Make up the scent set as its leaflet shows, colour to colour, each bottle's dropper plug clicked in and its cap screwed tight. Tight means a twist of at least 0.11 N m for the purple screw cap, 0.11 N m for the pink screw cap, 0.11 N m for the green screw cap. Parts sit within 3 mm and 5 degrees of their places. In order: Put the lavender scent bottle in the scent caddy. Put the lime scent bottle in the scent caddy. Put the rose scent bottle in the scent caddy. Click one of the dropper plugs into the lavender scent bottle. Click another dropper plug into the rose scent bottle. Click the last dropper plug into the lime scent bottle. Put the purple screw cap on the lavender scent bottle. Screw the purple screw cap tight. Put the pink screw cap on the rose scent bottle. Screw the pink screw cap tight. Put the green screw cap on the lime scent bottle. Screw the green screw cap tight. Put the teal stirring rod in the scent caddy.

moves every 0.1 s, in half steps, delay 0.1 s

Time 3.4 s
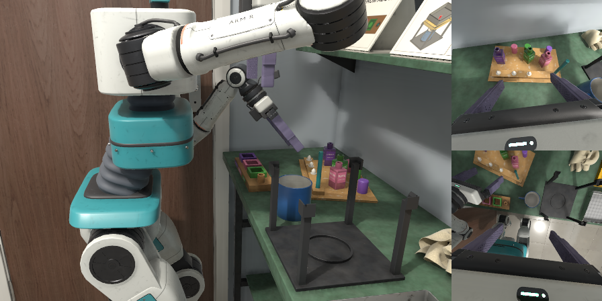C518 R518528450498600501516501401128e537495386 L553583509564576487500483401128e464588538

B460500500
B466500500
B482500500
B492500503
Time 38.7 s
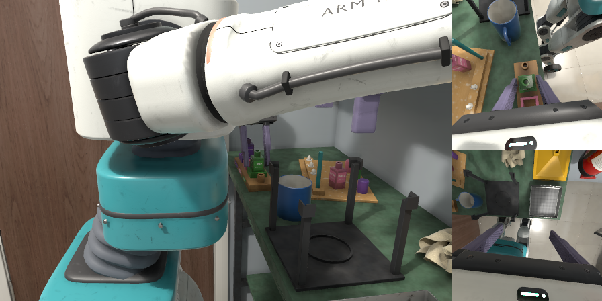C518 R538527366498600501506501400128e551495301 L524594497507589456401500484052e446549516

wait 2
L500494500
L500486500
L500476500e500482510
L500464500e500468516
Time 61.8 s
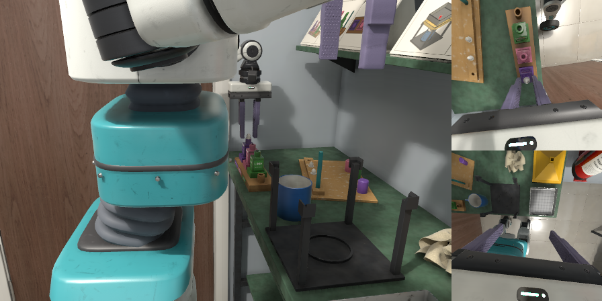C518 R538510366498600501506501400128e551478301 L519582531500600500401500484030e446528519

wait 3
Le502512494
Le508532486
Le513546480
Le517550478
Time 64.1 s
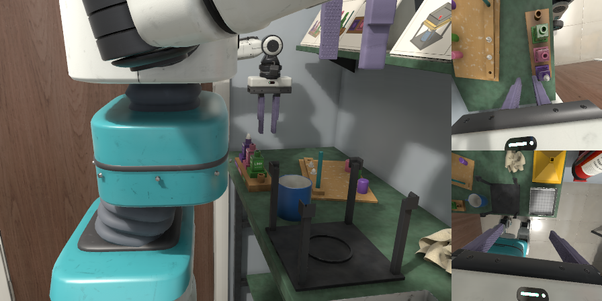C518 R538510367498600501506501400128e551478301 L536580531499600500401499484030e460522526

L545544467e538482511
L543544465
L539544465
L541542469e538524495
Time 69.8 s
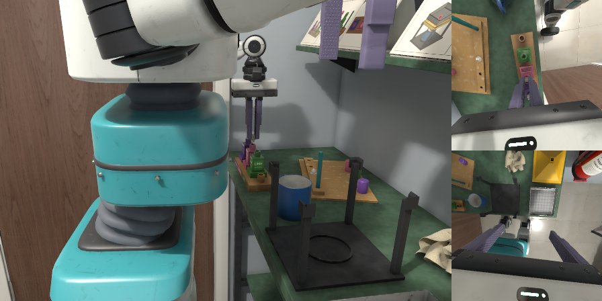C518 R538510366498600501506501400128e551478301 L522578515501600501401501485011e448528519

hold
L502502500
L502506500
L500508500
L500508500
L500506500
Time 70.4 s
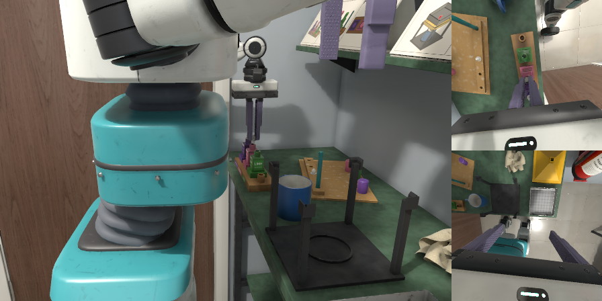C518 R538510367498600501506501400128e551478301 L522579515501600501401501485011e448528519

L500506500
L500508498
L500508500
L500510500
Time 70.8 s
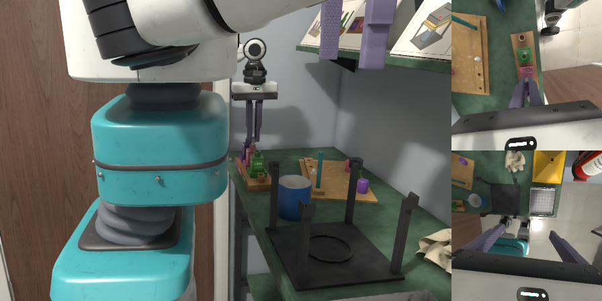C518 R538510366498600501506501400128e551478301 L522581515501600501401501485011e448528519

L500508500
L500508500
L500508500
L500500500
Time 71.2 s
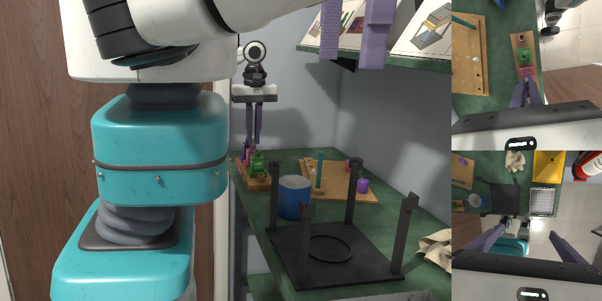C518 R538510366498600501506501400128e551478301 L522582515501600501401501485011e447528519

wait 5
L500500500
L500502500
L500504500
hold
L500502500
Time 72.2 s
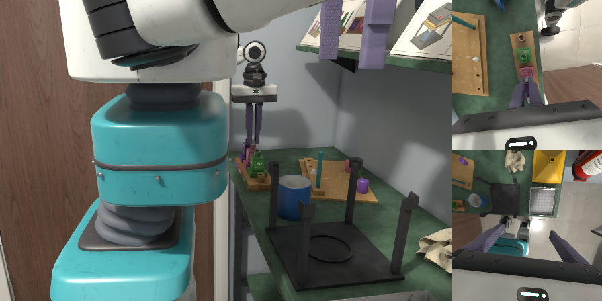C518 R538510366498600501506501400128e551478301 L522582515501600501401501485011e447528519

L500498500
L500494500
L500492500
hold
hold
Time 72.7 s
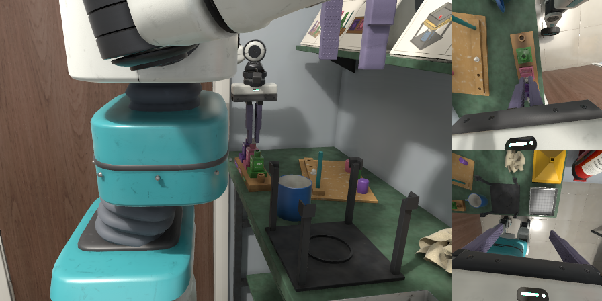C518 R538510366498600501506501400128e551478301 L522581515501600501401501485011e447528519

hold
L500502500
L500506498500500500519
hold
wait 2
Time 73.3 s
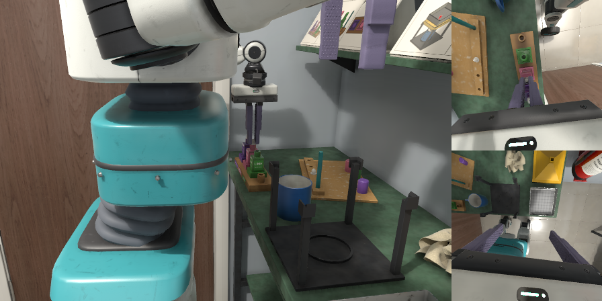C518 R538510367498600501506501400128e551478301 L522582514501600501401501485011e447528519

hold
hold
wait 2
Le504510496
Le508534484
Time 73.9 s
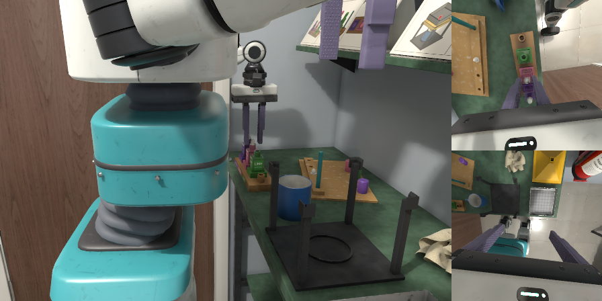C518 R538510367498600501506501400128e551478301 L522582514501600501401501485030e447528519

Le511552474
Le515554472
Le519554469
Le519546471
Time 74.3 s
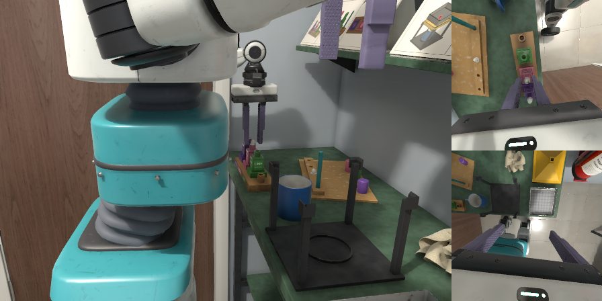C518 R538510367498600501506501400128e551478301 L522582514501600501401501485030e449538514

hold
hold
hold
L500494500
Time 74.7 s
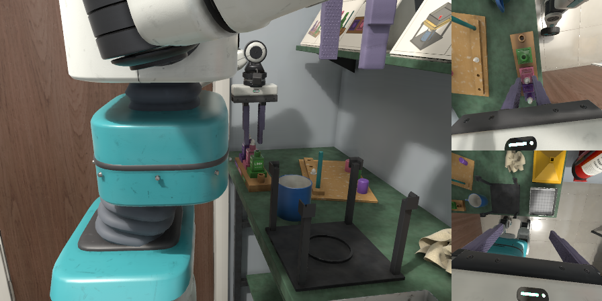C518 R538510367498600501506501400128e551478301 L522582514501600501401501485030e452544511

L500488500e500486512
L502476502e501472522
L504470502e503464528
L520474503e515456536
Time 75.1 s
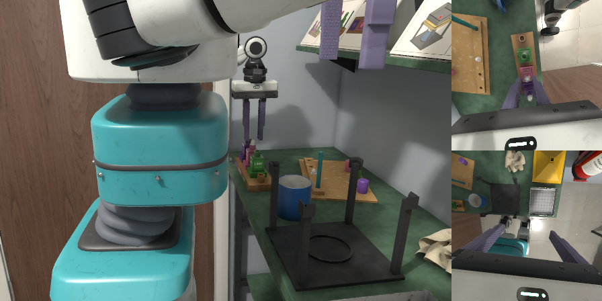C518 R538510366498600501506501400128e551478301 L522578515501600501401501485030e452541513

L540484505e529446543
L554496507e539432547
L560506504498498500500e545422547
L558516497e547432537
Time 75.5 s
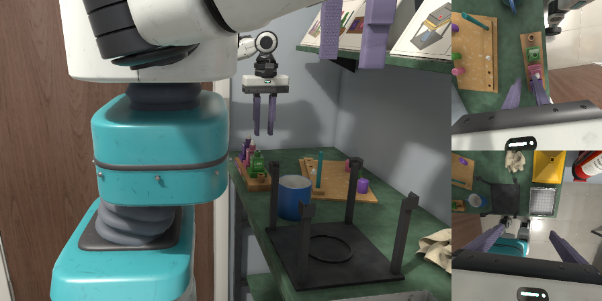C518 R538510367498600501506501400128e551477301 L531576516500600501401500485030e457529522

L554526489e549450525
L548534481500500498500
L539542473e544476511
L537546471e540514499
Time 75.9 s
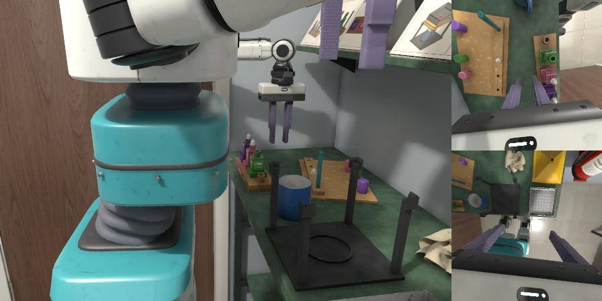C518 R538510367498600501506501400128e551477301 L542582513499600501401499484030e468515529

L541546471e540550487
L543544469
L545540471
L549530477
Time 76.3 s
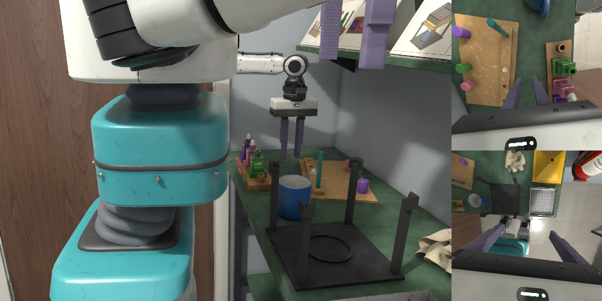C518 R538510367498600501506501400128e551478301 L550591508500600500401500484030e477523527

L554522483
L558518487
L556516491
L540518495
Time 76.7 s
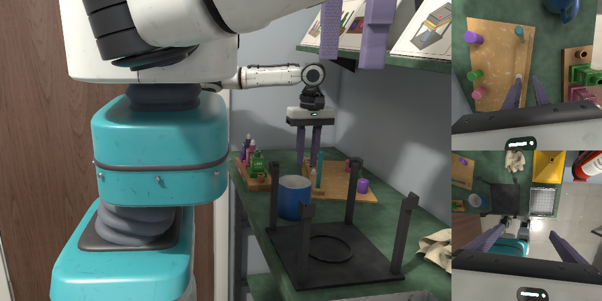C518 R538510367498600501506501400128e551478301 L563597503500600500401500484030e488534521

L522522497
L510520498
L502514498
hold
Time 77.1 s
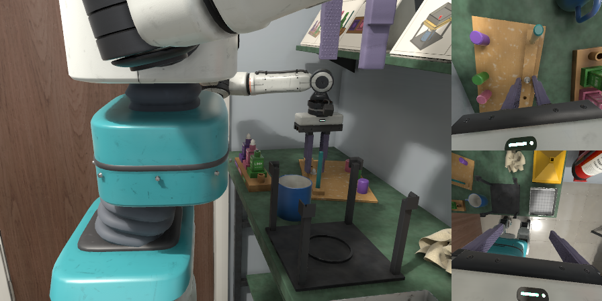C518 R538510367498600501506501400128e551478301 L567601503500600500401500484030e493537518

L500502500
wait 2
L498498500500500500492
L498498500500500500470
hold
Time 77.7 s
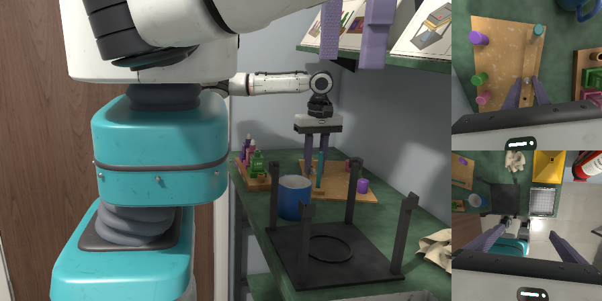C518 R538510367498600501506501400128e551478301 L567602503500600500401500484030e493538518

hold
hold
hold
hold
L500496500
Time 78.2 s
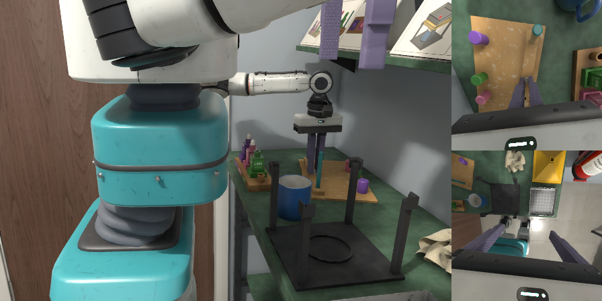C518 R538510366498600501506501400128e551478301 L567601503500600500401500484011e493538518

L500492500
L500488500
L500488500
L500488500
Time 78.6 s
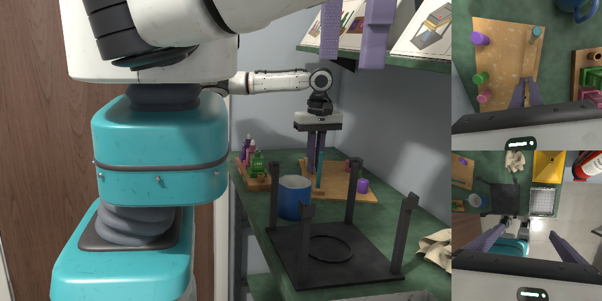C518 R538510366498600501506501400128e551478301 L567600503500600501401501484011e493537518

L498488500
L488488500
L476490499
L462492497
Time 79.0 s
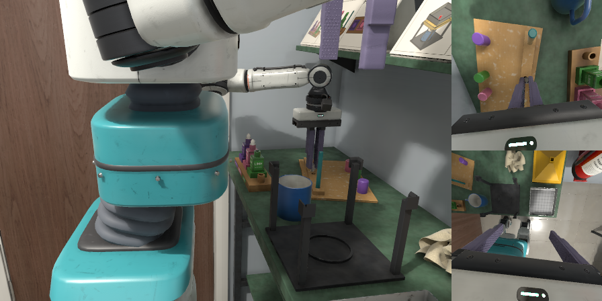C518 R538510366498600501506501400128e551478301 L566597503500600501401501484011e492536519

L452492497
L450486497
L452478497
L456470497
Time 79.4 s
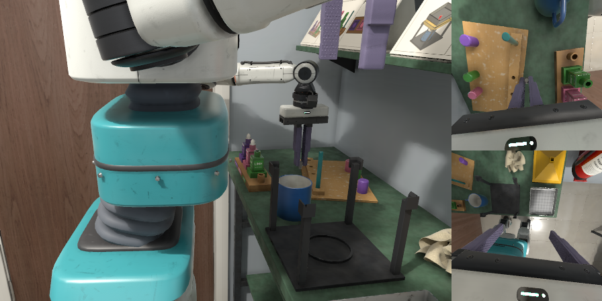C518 R538510367498600501506501400128e551478301 L555594502501600501401501484011e484531523

L458464499
L460460499e468452519
L460460499e468448517
L458460501e468440517
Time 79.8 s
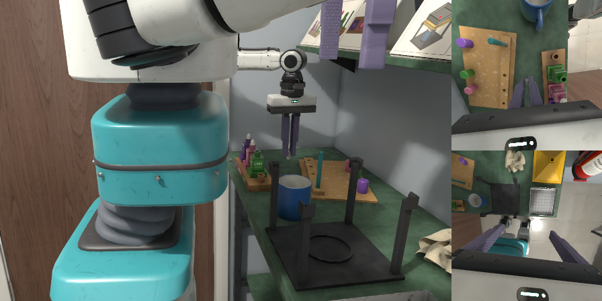C518 R538510367498600501506501400128e551478301 L546586501501600501401501484011e476521528

L460462499
L458470495
L452480495
L448488497
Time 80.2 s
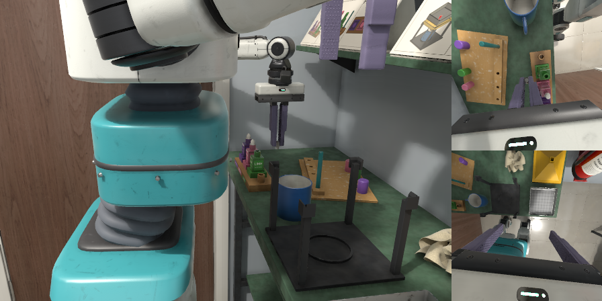C518 R538510366498600501506501400128e551478301 L537579500501600500401501484011e468515529

L448496495
L454500495
L464502495e466506489
L476502497e478490499
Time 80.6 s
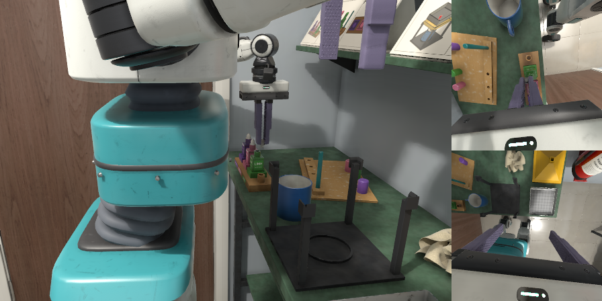C518 R538510366498600501506501400128e551478301 L527578499501600500401501484011e457525524

L486502498e488488500
hold
hold
hold
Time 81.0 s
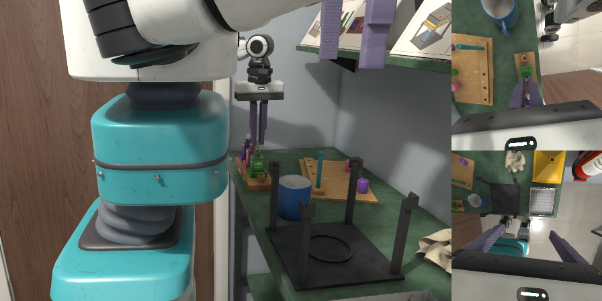C518 R538510367498600501506501400128e551477301 L524578499500600501401500484011e453523523

L500500498
hold
L500502500
L500504500
L500506498
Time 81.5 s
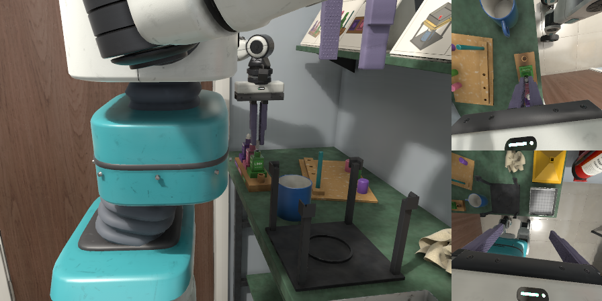C518 R538510366498600501506501400128e551477301 L524578499500600501401500484011e453523523

L500506498
L500508500
L500508500
L500508500
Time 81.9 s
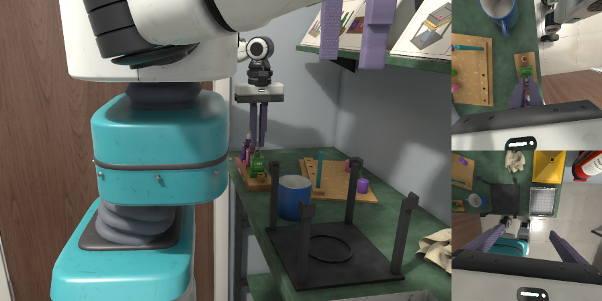C518 R538510366498600501506501400128e551477301 L524580499500600501401500484011e453523523

L500508500
L500508500
L500508502
L500508500
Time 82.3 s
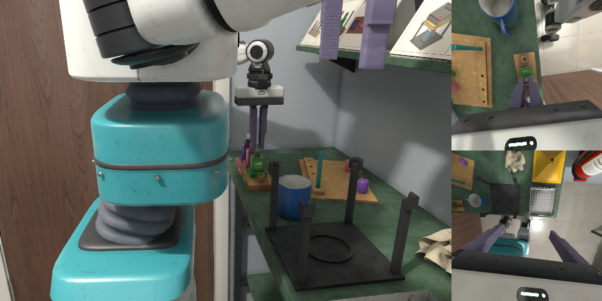C518 R538510367498600501506501400128e551477301 L524581499500600501401500484011e453524523

L500508498
L500506498
L500506498
L500500500
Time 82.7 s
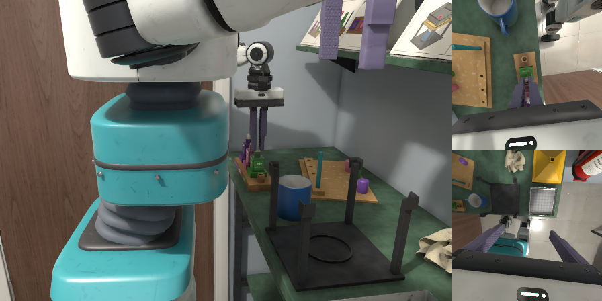C518 R538510366498600501506501400128e551477301 L524582499501600501401501484011e453524523

hold
hold
hold
hold
hold
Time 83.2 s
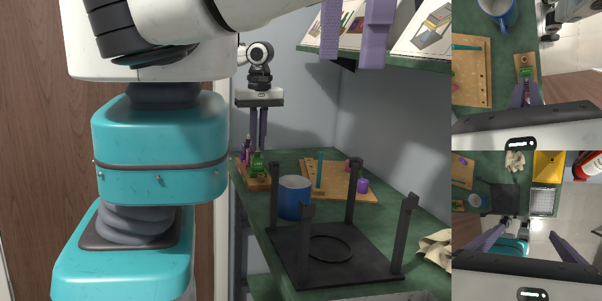C518 R538510366498600501506501400128e551477301 L524582499500600501401501484011e453524523

L500502500
hold
L500506500
hold
L500504498
L500502498
L500498500
L500494500
hold
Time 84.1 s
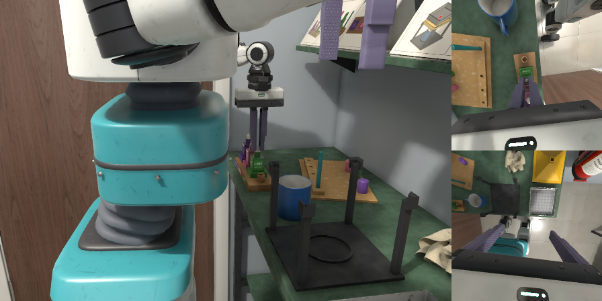C518 R538510367498600501506501400128e551478301 L524582499500600501401500484011e453524523

hold
hold
L500502500
L500506500500500500519
hold
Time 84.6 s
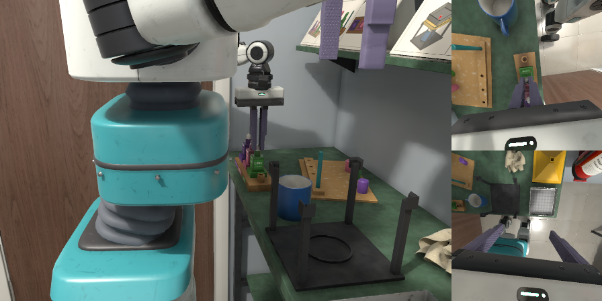C518 R538510367498600501506501400128e551477301 L524582499500600501401500484011e453524523

hold
hold
hold
hold
Le498514494
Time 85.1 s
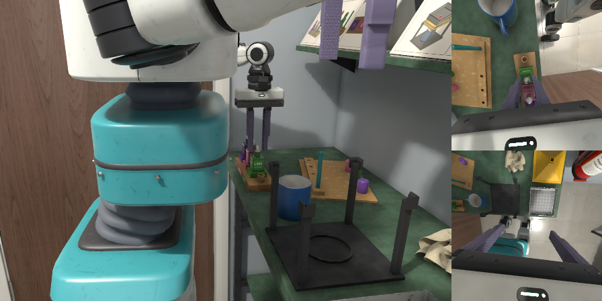C518 R538510367498600501506501400128e551477301 L524583499500600501401500484030e453524523

Le498538482
Le499554474
Le503560470
Le507560466
